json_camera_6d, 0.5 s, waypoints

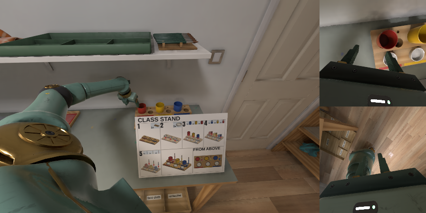R 408 398 282, 4 75 66, 75 41 -51, 30. L -189 -14 814, 9 51 86, 96 18 -21, 77. Base. Head 41 39. Camera 629, 0 -78 -63
{"right": {"position": [0.408, 0.398, 0.282], "rotation": [0.658, -0.513, 0.551, 0.752, 0.414, -0.513], "gripper": 0.030}, "left": {"position": [-0.189, -0.014, 0.814], "rotation": [0.265, -0.841, 0.471, 0.960, 0.184, -0.211], "gripper": 0.077}, "base": [0.000, 0.000, 0.000], "head": [0.722, 0.682]}

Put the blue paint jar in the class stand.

{"right": {"position": [0.408, 0.398, 0.282], "rotation": [0.658, -0.513, 0.551, 0.752, 0.413, -0.513], "gripper": 0.030}, "left": {"position": [-0.295, 0.028, 0.771], "rotation": [0.424, -0.705, 0.568, 0.903, 0.285, -0.321], "gripper": 0.065}, "base": [0.000, 0.000, 0.000], "head": [0.721, 0.682]}
